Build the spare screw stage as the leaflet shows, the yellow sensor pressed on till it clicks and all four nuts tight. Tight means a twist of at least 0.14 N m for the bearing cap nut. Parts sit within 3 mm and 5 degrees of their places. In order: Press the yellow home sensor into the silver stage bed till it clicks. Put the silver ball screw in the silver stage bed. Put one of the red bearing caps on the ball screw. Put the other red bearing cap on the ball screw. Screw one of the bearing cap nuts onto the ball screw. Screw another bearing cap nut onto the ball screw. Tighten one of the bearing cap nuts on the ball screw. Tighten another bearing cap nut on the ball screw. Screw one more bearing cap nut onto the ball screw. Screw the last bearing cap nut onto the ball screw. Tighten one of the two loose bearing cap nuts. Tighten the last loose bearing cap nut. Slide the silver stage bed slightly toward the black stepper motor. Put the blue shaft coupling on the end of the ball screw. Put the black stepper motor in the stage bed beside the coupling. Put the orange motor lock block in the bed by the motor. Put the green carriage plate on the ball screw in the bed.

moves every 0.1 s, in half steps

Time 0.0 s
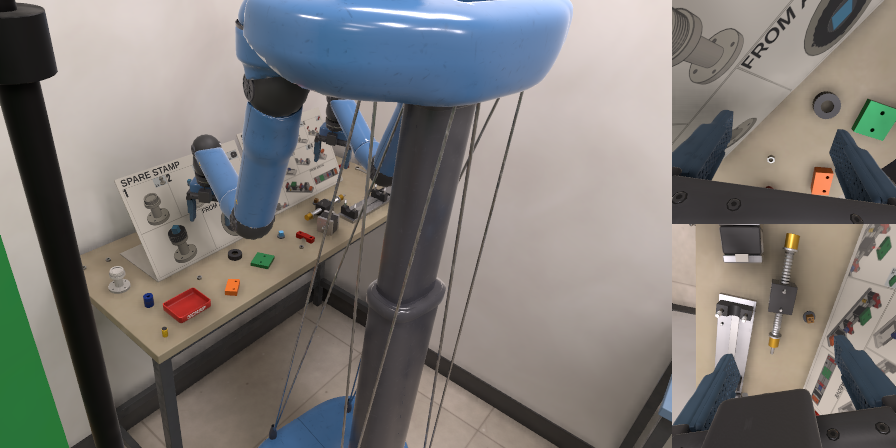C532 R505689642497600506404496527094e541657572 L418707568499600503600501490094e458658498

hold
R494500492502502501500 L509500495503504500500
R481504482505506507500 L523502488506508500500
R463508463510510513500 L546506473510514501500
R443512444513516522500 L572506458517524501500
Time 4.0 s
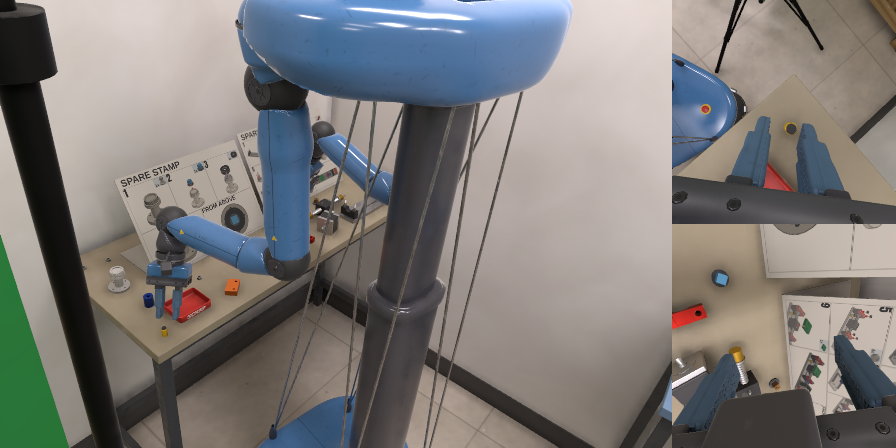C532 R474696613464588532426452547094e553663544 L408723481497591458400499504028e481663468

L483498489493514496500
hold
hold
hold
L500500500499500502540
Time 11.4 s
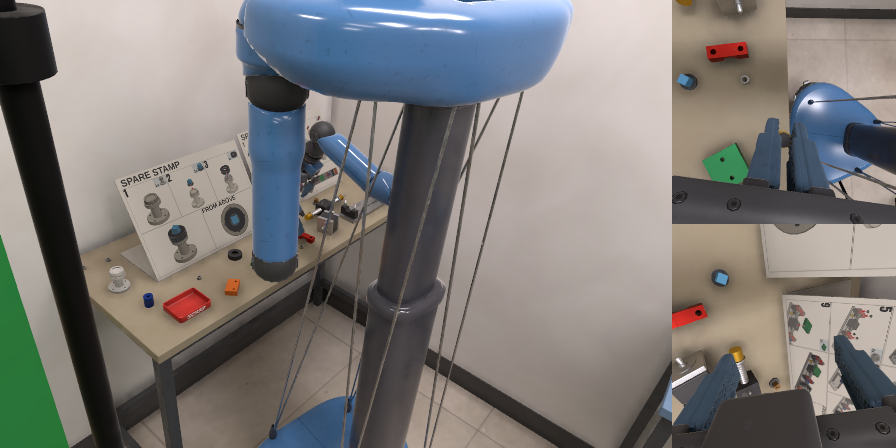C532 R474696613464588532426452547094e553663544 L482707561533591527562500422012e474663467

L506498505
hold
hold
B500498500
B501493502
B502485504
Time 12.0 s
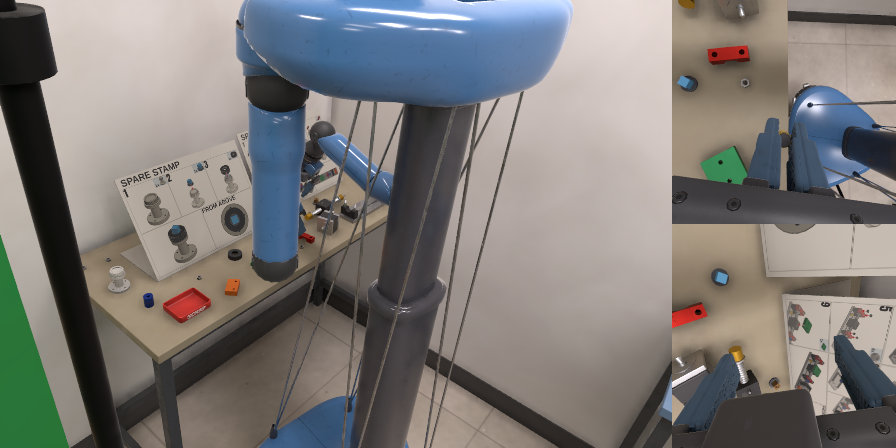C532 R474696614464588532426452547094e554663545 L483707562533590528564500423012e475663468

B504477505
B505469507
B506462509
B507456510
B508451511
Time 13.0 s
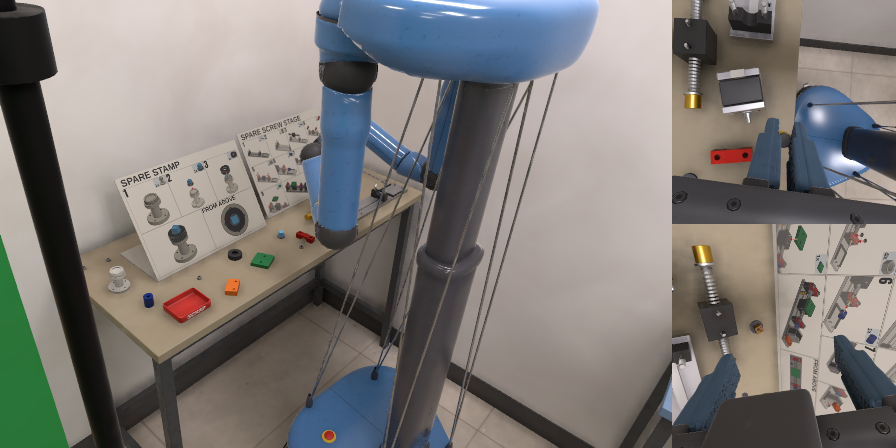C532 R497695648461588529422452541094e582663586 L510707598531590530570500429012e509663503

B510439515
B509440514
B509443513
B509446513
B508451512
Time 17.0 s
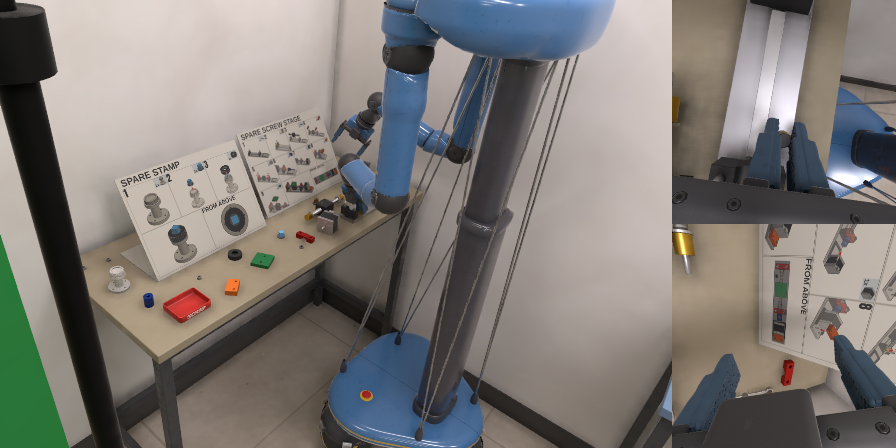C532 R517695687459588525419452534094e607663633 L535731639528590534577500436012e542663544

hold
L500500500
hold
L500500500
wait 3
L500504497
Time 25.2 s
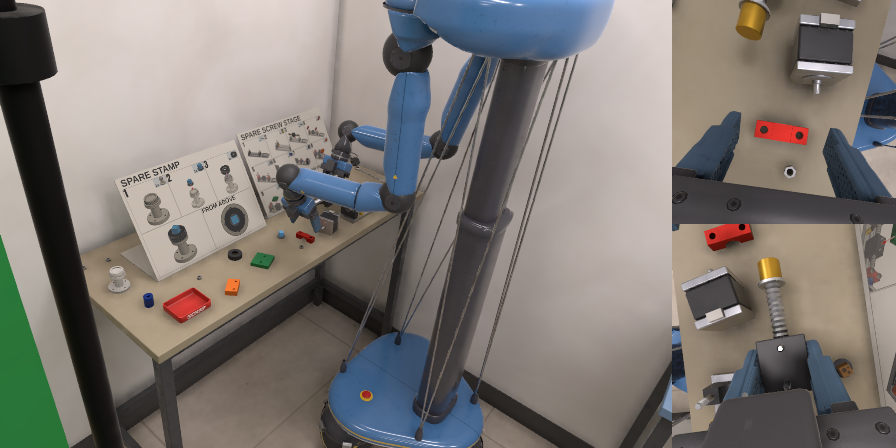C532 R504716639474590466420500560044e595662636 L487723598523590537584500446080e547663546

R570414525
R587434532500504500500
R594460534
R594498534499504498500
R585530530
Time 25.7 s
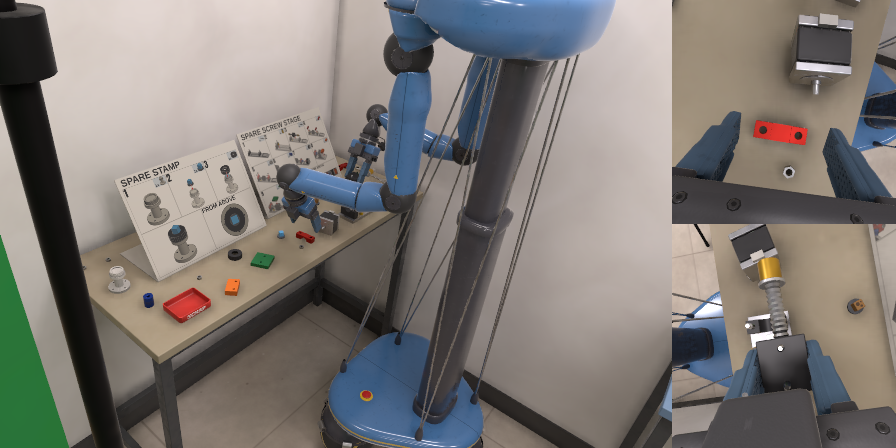C532 R525706647473590467422500563044e611663630 L487723598523590537584500446080e547663546

R570546525500502500500
R552548519500502500500
R532546510
R514542504
R504530502
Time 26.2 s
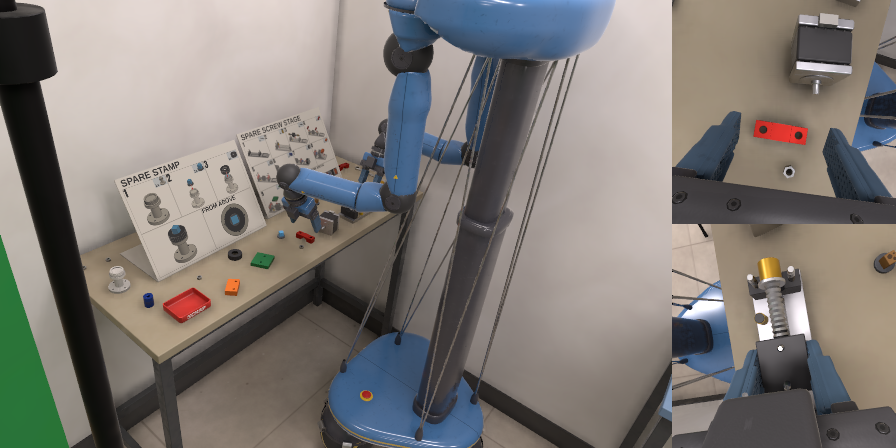C532 R537720651473590466423501564044e619663625 L487723598523590537584500446080e547663546

R501516502
hold
R502498499
hold
hold
hold
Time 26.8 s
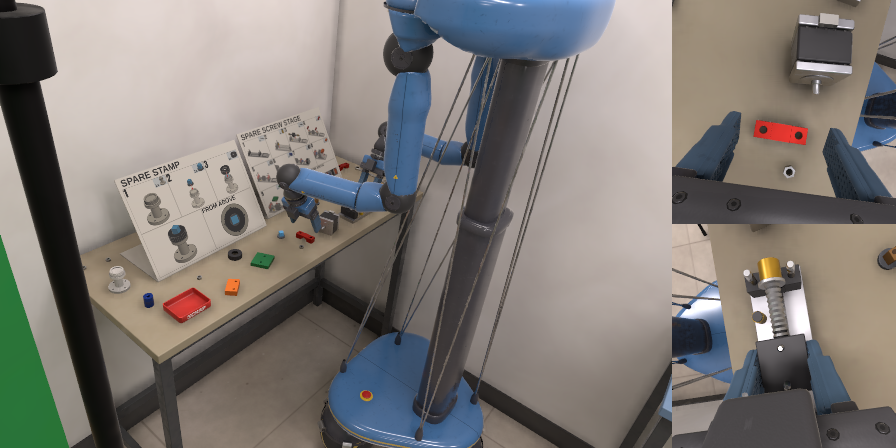C532 R537721651473590467423500564044e619663625 L487723598523590537584500446080e547663546

R502498499500502503500
R503500500
R503504500
R502506499
R502506499
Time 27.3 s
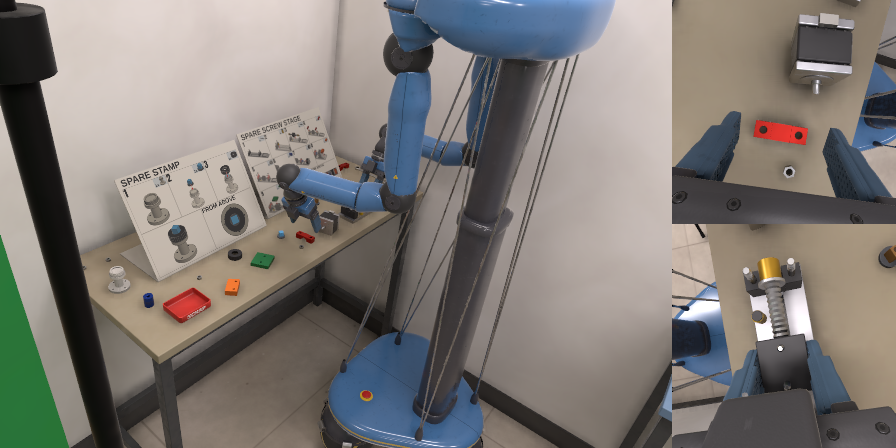C532 R538723651471590467424500565044e619663624 L487723598523590537584500446080e547663546

R500506500
R500508500
R500508500
R501508502
R501508502
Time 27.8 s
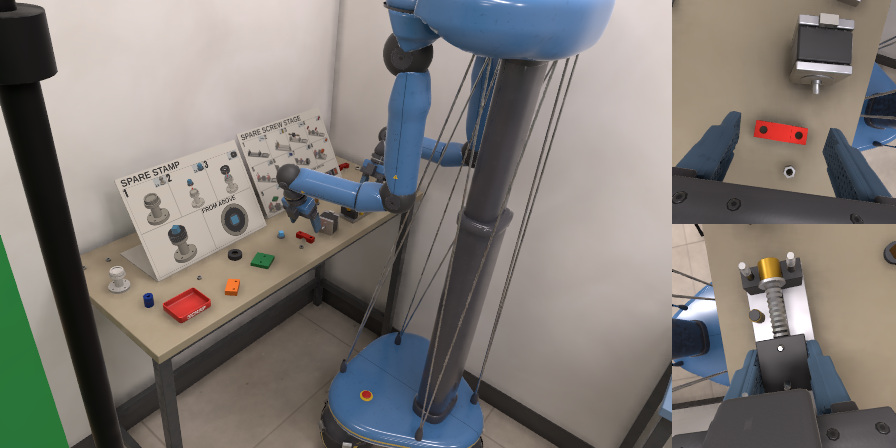C532 R537725651472590467424500565044e619663625 L487723598523590537584500446080e547663546

R500496500500500500500
hold
hold
R503498500498500501500
R503496500
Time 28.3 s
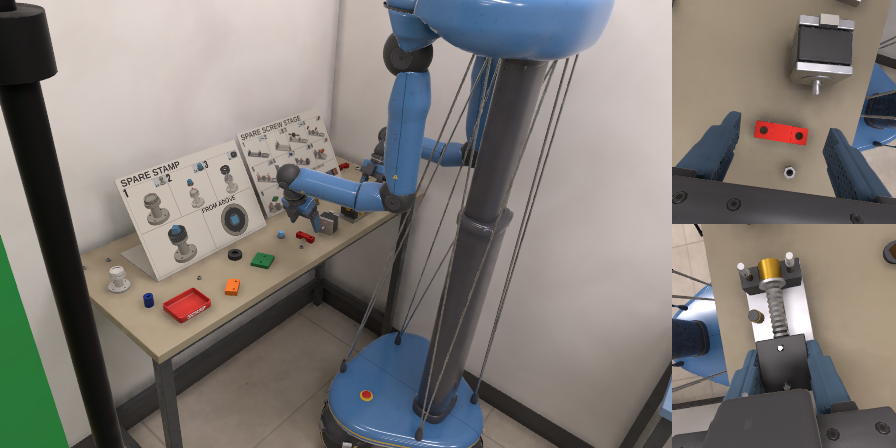C532 R537725651471590467424500565044e619663625 L487723598523590536584500446080e547663546

hold
hold
R501500502
R501504502
R501508502
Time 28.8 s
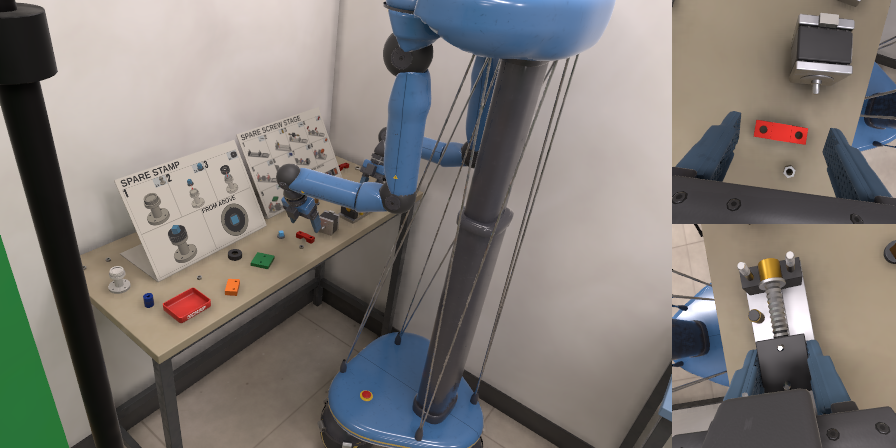C532 R537726651472590467424500565044e619663625 L487723598523590537584500446080e547663546

R501496502
hold
R501496502
hold
hold
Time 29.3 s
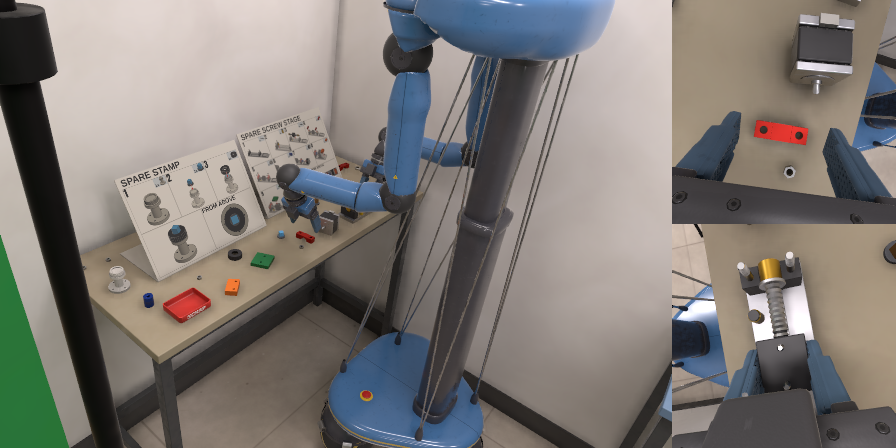C532 R537726651471590467424500565044e619663625 L487723598523590536584500446080e547663546

hold
hold
R501500502
R501502502
R503502500
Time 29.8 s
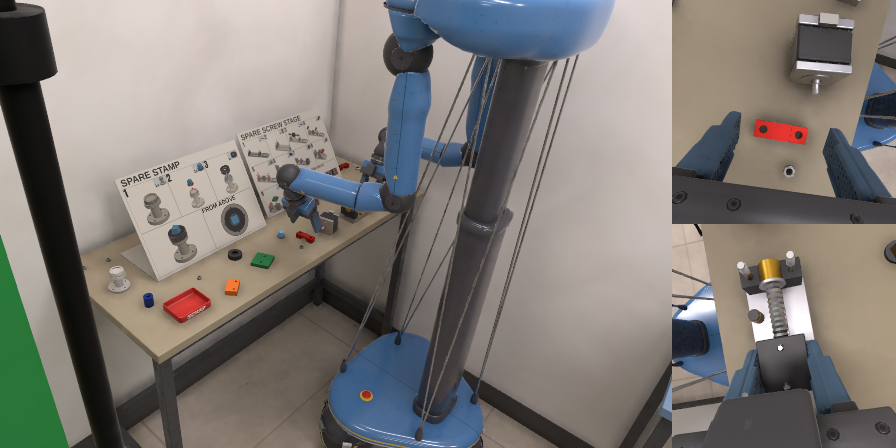C532 R537726651472590467424500565044e619663625 L487723597523590537584500446080e547663546

R503502500
R501502502
hold
R500504500
R500502500
hold
R500502500498502501500
hold
R502502499
R499502498
hold
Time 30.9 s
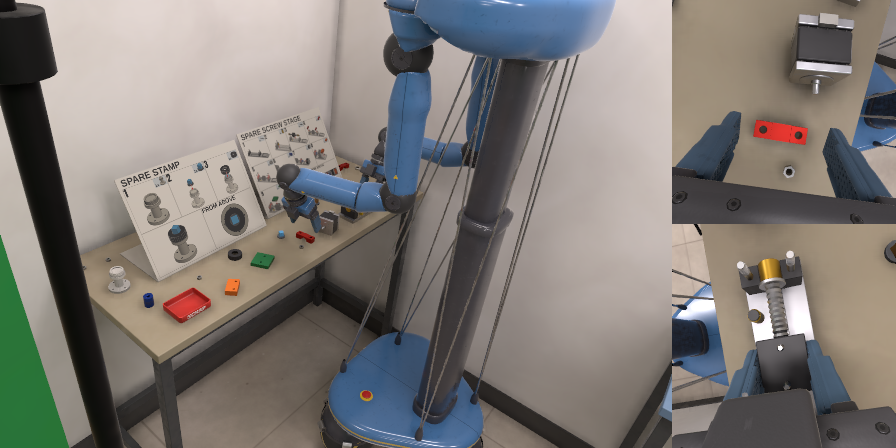C532 R537726651472590467424500565044e619663625 L487723598523590537584500446080e547663546

R498502501
hold
hold
R500502503
R503502503
hold
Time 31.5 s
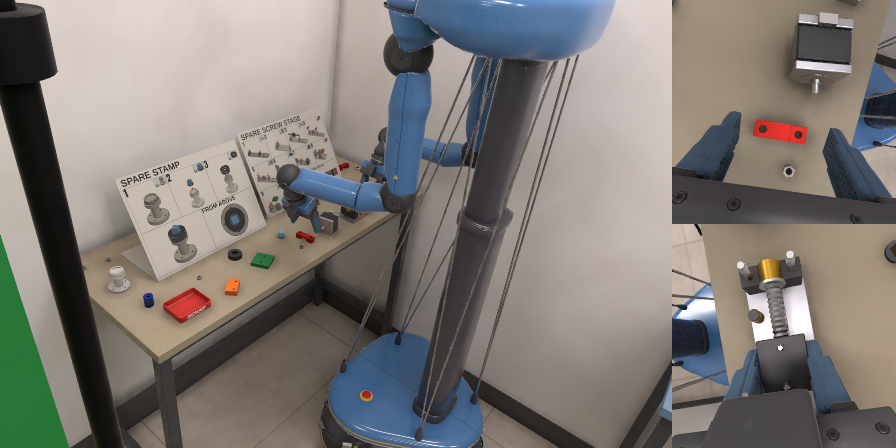C532 R537726651472590467424500565044e619663625 L487723597523590537584500446080e547663546

R503502500
hold
R504502499
R503502497
hold
R502502496
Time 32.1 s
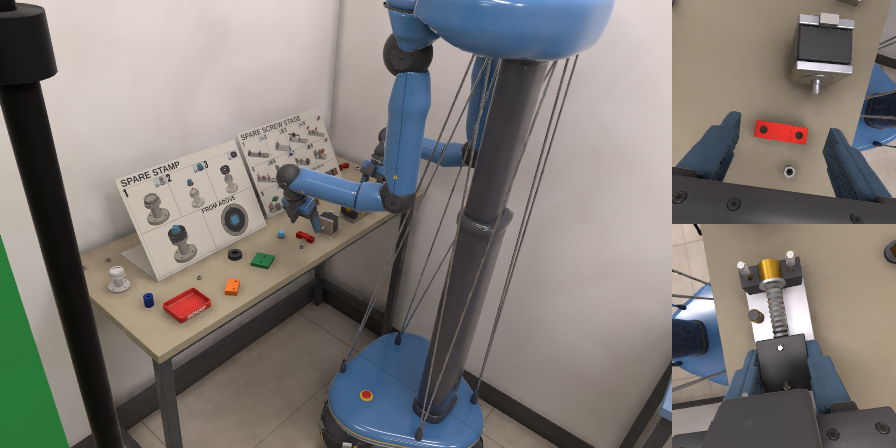C532 R537726651471590467424499565044e619663625 L487723598523590537584500446080e547663546

hold
R499502496
hold
R497502497
R496502498
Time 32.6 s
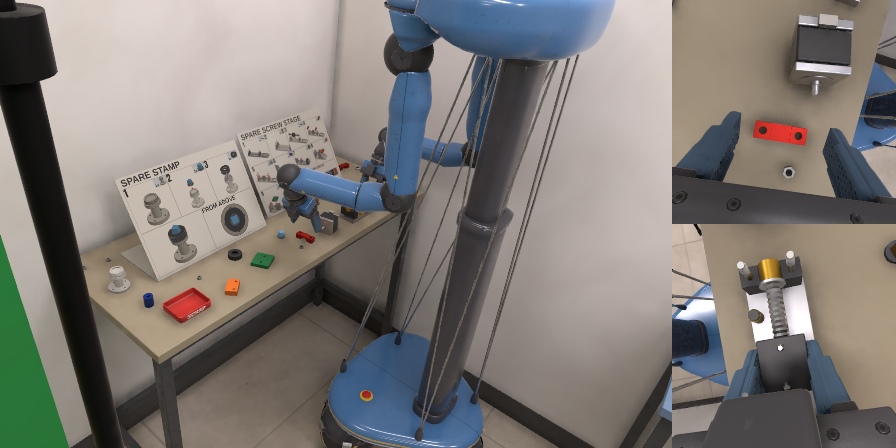C532 R537726651472590467424499565044e619663625 L488723598523590537584500446080e547663546

hold
R494502500
R494502502
R495502504
hold
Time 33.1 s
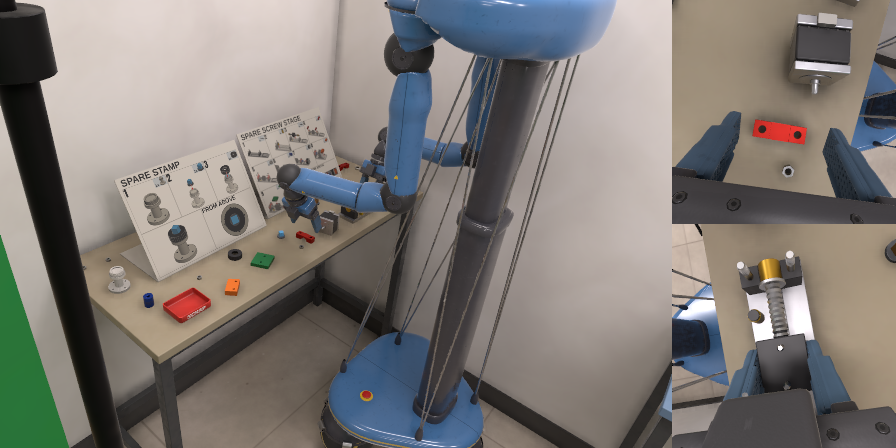C532 R537726651472590467424500565044e619663625 L488723597523590537584500446080e547663546

R497502505
R498502507
hold
R501500507
R502500509
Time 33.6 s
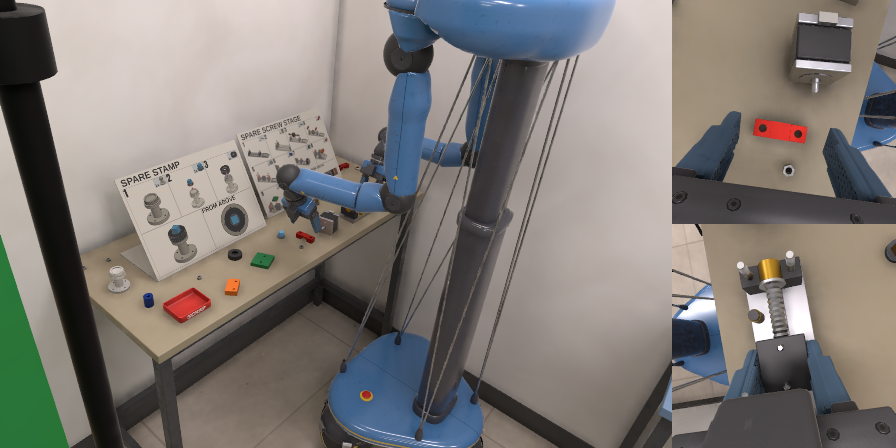C532 R537726651472590467424500565044e618663625 L487723597523590537584500446080e547663546

R504502507
R505502506
R505502503500500500500
R503502500500498500500
R503502497500496500500
R502502496
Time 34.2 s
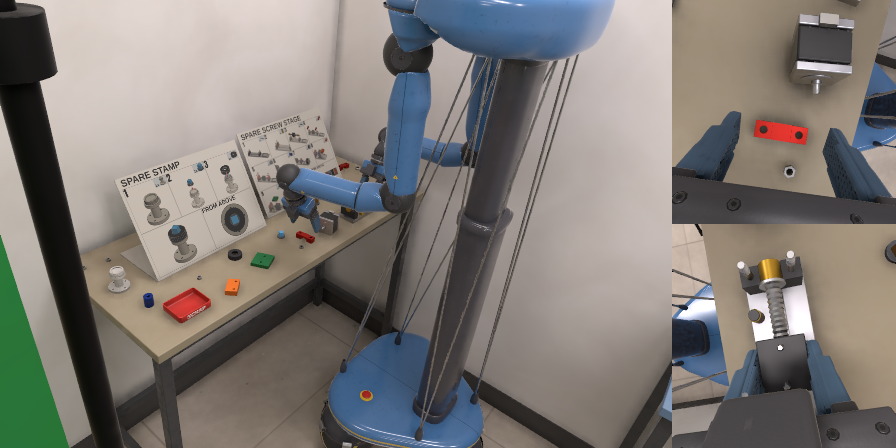C532 R537726651472590467424500565044e619663625 L487723598523590537584500446080e547663546

R499502496500498500500
R499502496500504500500
R499502496500508500500
R499502496500510500500
hold
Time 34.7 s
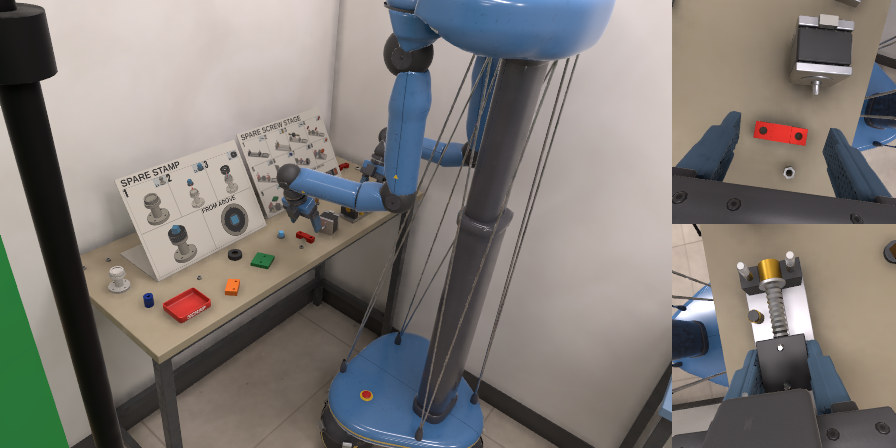C532 R537726651471590468424499565044e619663625 L488723598523590536584500446080e547663546

R500502494
R499504493
R498502491
R499502490
R497504490
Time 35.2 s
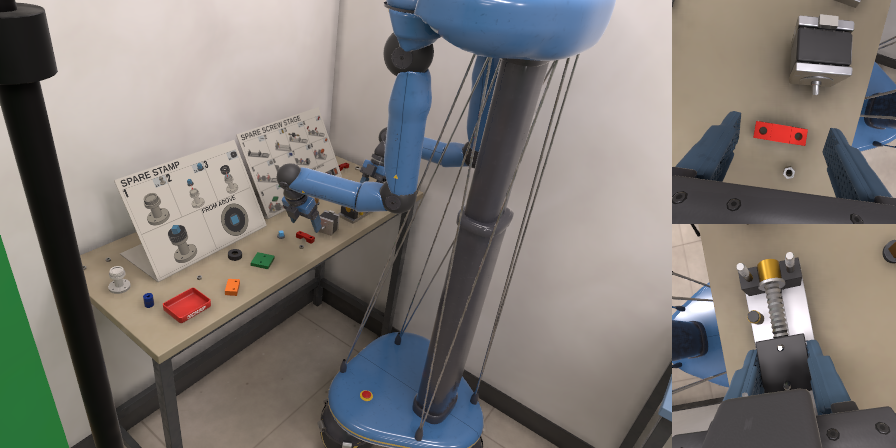C532 R537726651471590468425499566044e620663624 L488723598523590536584500446080e547663546

R497504490497506500500
R498502494499500498500
R500502497499496498500
R500502497500492500500
R502498499502492499500
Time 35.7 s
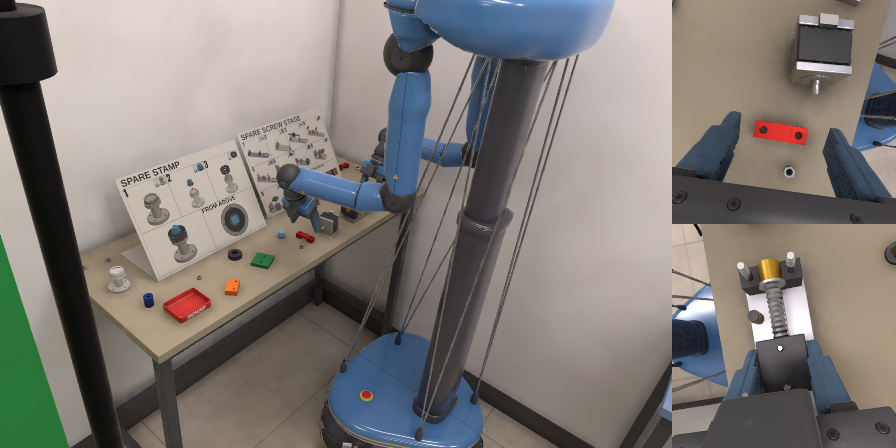C532 R537726651471590467423499564044e619663625 L487723598523590536584500446080e547663546

R503494497
R502494499502500499500
R502498499500502500500
R502500499
R500502500
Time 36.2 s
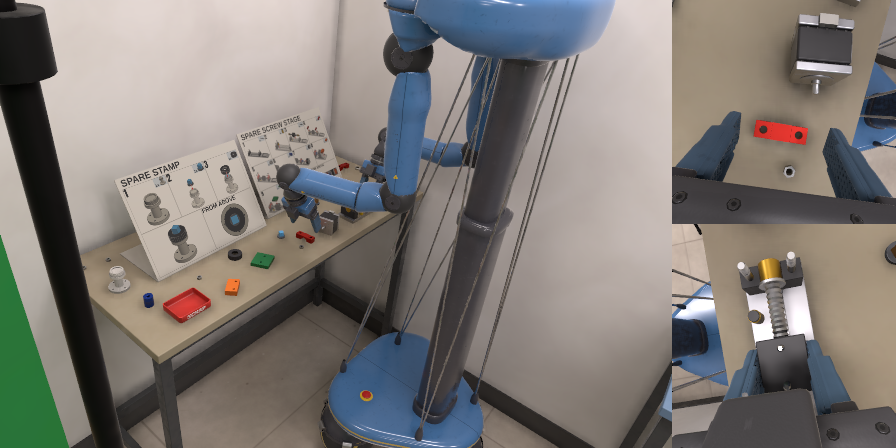C532 R537726651472590468424499564044e619663625 L487723598523590537584500446080e547663546

R500502500
R500504500
hold
hold
R500502500502502499500
R500502500500500500500
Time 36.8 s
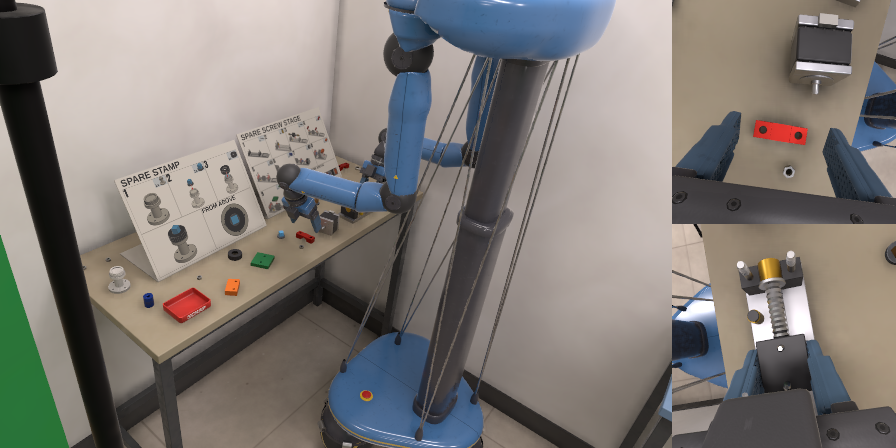C532 R537727651471590467423499564044e619663625 L487723598523590537584500446080e547663546

R500502500498500501500
hold
R502502499497500503500
hold
R499502498
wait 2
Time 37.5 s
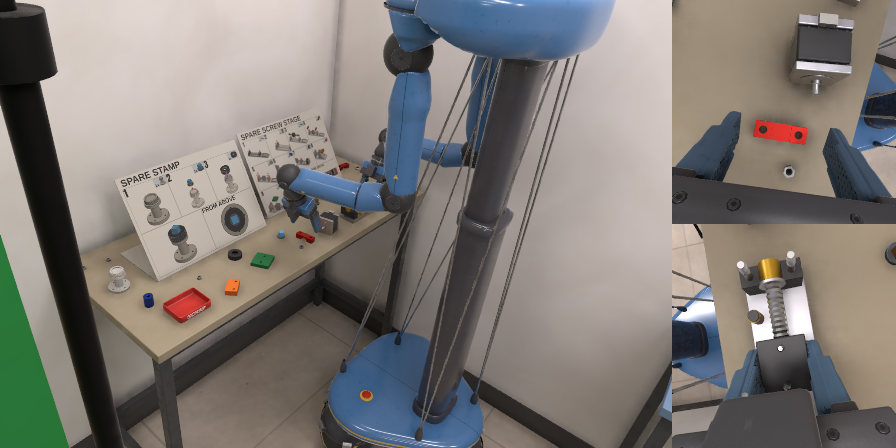C532 R537727651471589466423499564044e619663625 L487723598523590537584500446080e547663546

R498500501
hold
R500502500
R501502502
R503500500
R503500497
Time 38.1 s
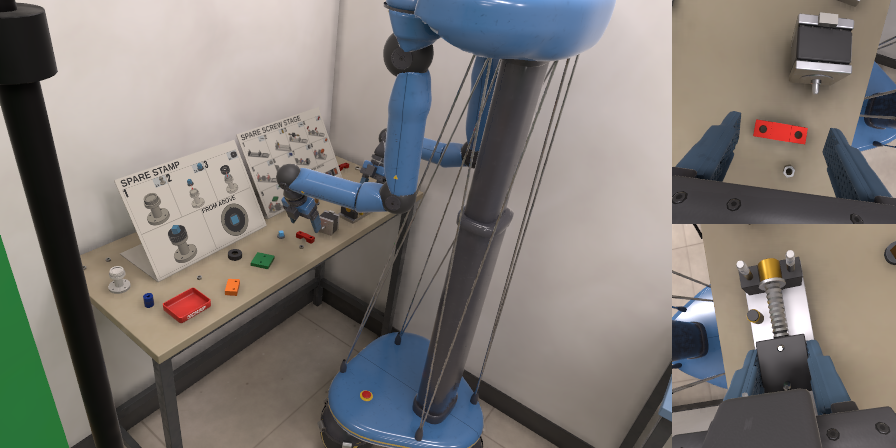C532 R537727651470589466423499564044e619663625 L487723597523590537584500446080e547663546

hold
R502502496497500500500
R502502493
R499502493
R498502491
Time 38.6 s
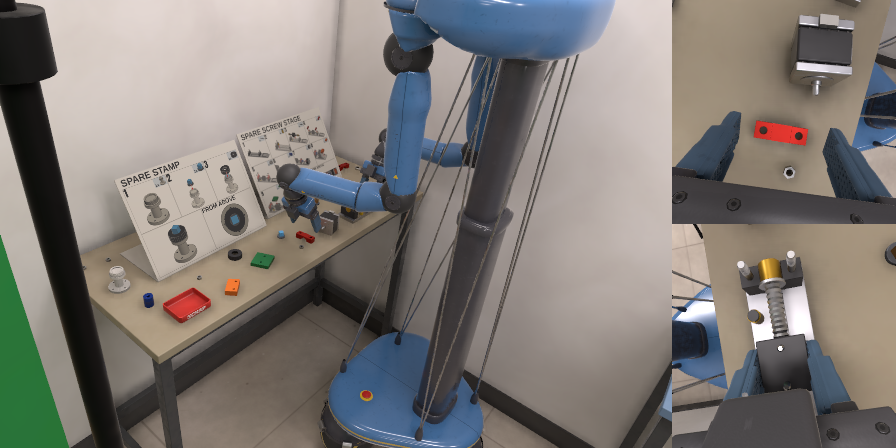C532 R537727651470589466423499564044e619663625 L487723598523590536584500446080e547663546

hold
R498502491
R496502493
R494502492
hold
R493500495
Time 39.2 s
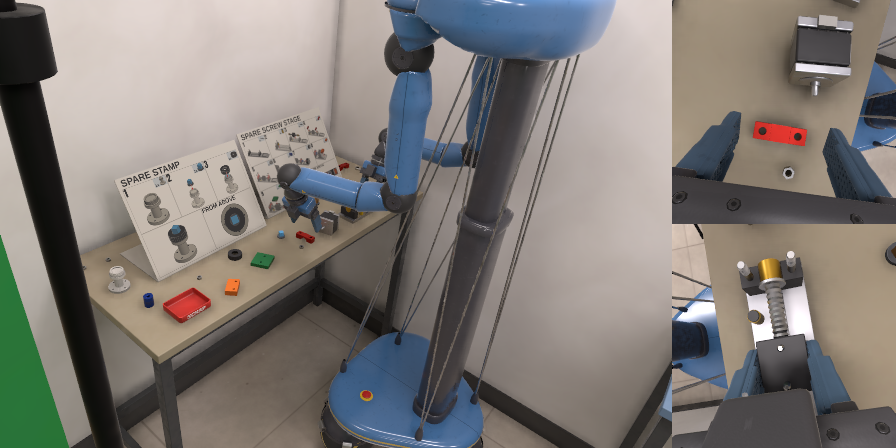C532 R537727651471589466423499564044e619663625 L488723598523590536584500446080e547663546

R495500497
R497502500498498501500
R500502500
R501500502
R503500503498500501500
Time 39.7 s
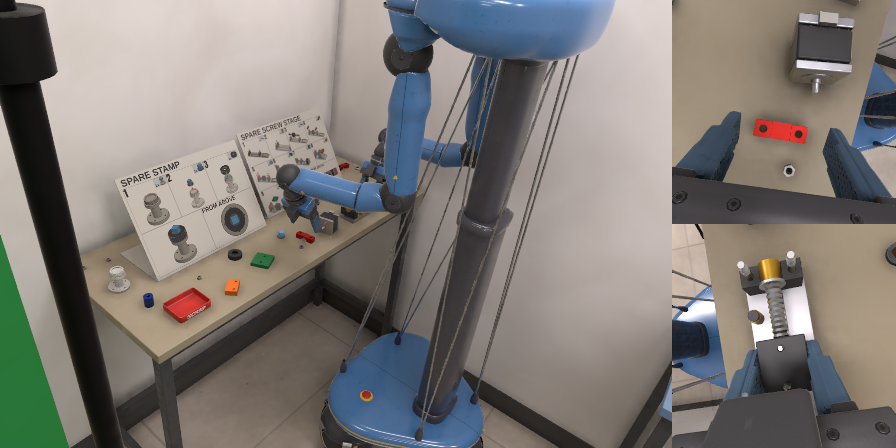C532 R537727651471589466423500564044e618663625 L487723597523590537584500446080e547663546

R503502503
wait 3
R503500503
R504500505
R507500505
R507502505
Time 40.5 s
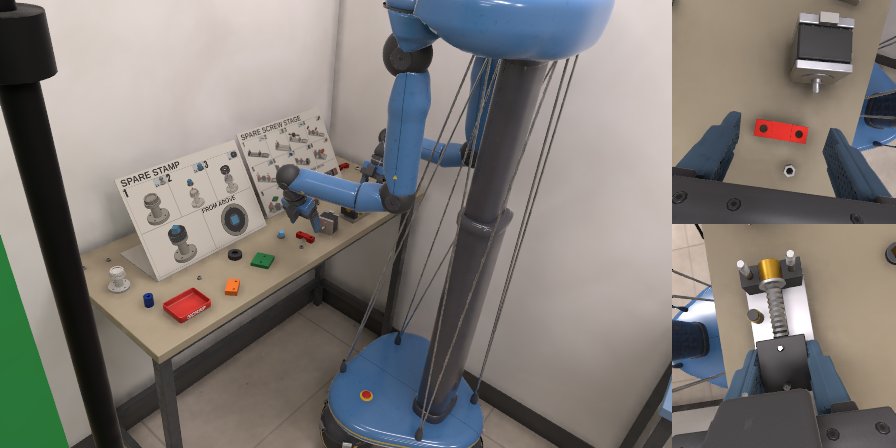C532 R537727651471589465423500564044e619663625 L487723597523590537584500446080e547663546

R503498503
hold
hold
R503498503500500500500
hold
hold
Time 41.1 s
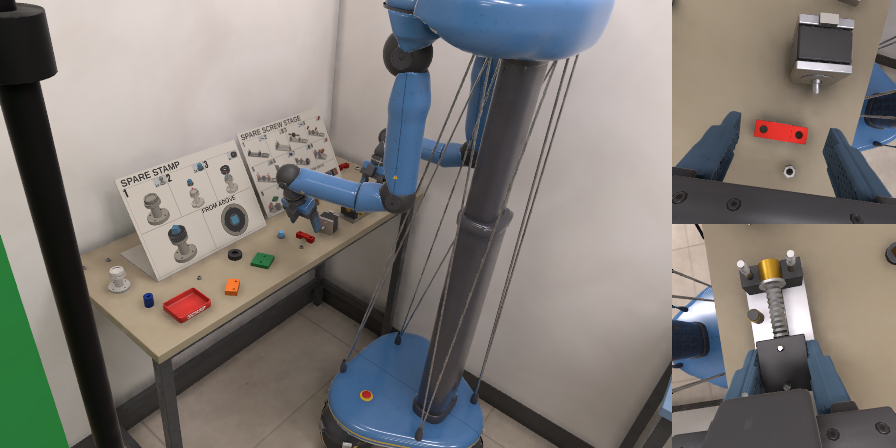C532 R537727651471589465423500564044e619663625 L487723598523590537584500446080e547663546

L501506502
L503514503
L503524503
L504536502
L503538503
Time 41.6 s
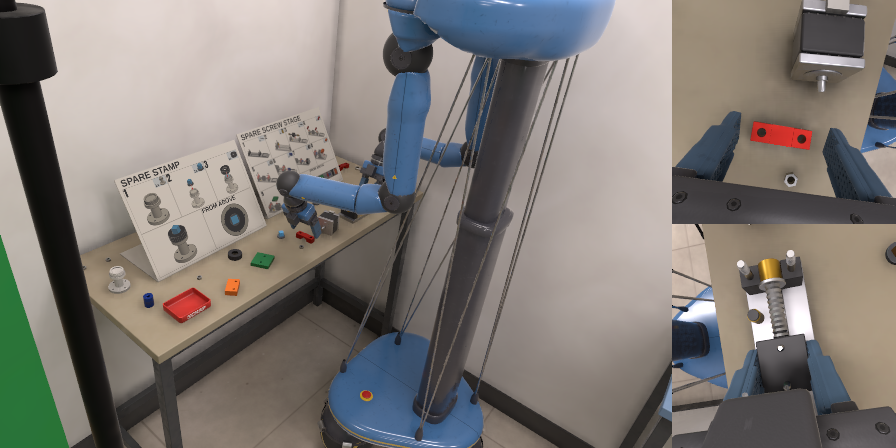C532 R537727651471589465423500564044e619663625 L488730598524590537584500446080e547663546

L501534502500502500500
L500524500
L500514500
L503508500
hold
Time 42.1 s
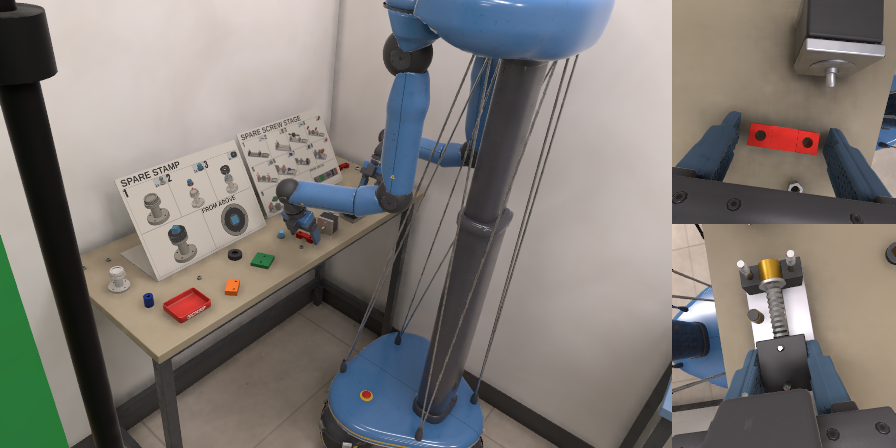C532 R537727651471589465423500564044e619663625 L488735598524590536584500445080e545663547

hold
R503500503500500500512 L500498500500500500460
L500498500500500500460
L501498502500500500460
L501500502500500500460
L501500502500500500490
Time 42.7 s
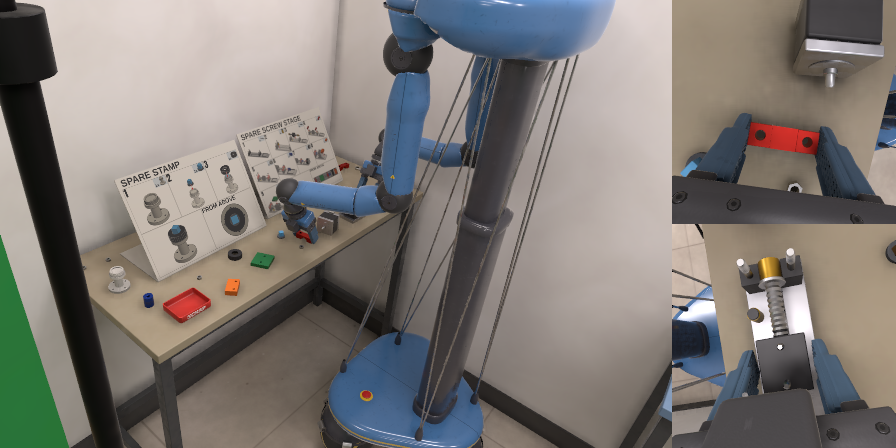C532 R538727651471589465423500564056e619663625 L488735598524590536584500445061e545663547

L500500500500500500490
L500500500500500500490
hold
hold
hold
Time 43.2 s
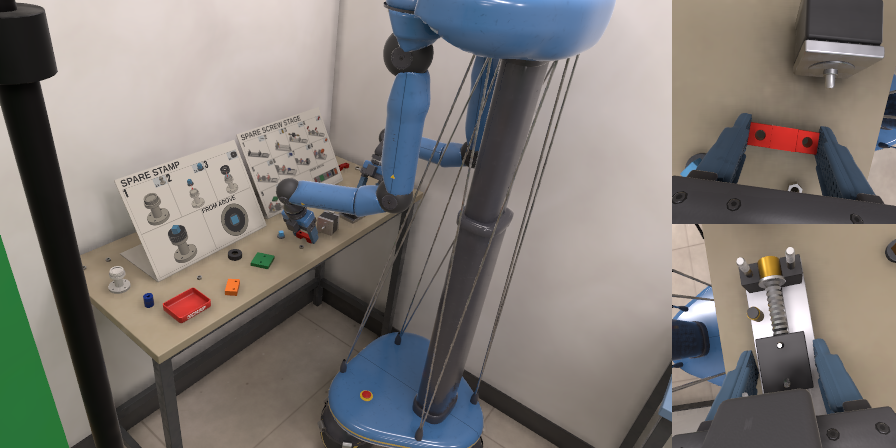C532 R538727651471589465423500564056e619663625 L488735598524590537584500445061e545663547

hold
hold
hold
R499486498 L500486500
R498470501500502500500 L501470502
R499450514500508497500 L508446506
